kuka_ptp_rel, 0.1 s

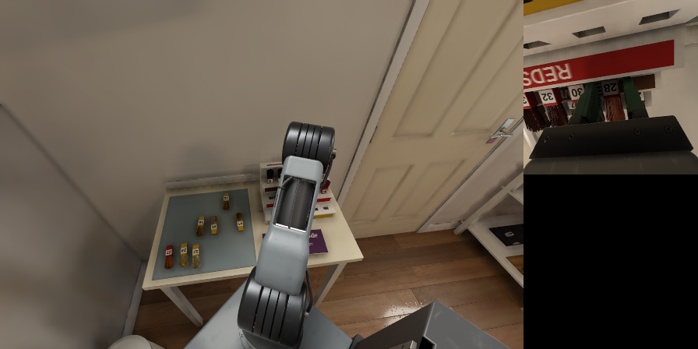R joints 65 45 133 154 62 1, 315 -380 99, 69 -58 -43, 65 76 0, 35. Torso joints 592. Base. Head -48 44. Camera -5 106 783, 48 -53 -70, -74 -67 0

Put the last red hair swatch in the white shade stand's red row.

GRIP(38.0)
